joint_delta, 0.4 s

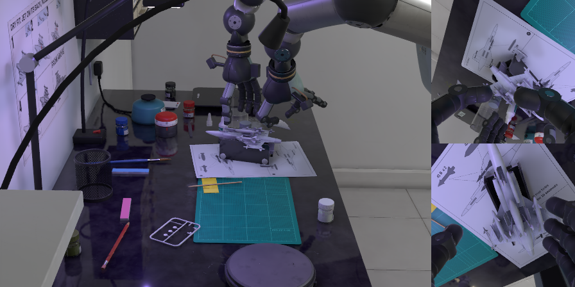R joints 119 24 -127 98 -60 25 -76, 552 -139 878, -2 5 -100, -54 -84 -3, 83, tips 0 -51 145, 23 50 147, 0 49 147, -23 50 147. L joints 115 25 -115 113 -43 20 34, 454 -30 904, -9 -42 -90, 85 44 -29, 19, tips 0 19 129, 23 -102 129, 0 -17 131, -23 -101 131. Torso joints 633. Base. Camera 609 1398 1476, 0 -91 -41, -100 -1 1

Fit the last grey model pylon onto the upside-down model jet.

R484484487459487490328500t500500500m500501500r500500499 L509404531472374485840499t500500499i500500500m500501500r500497497 B500500500
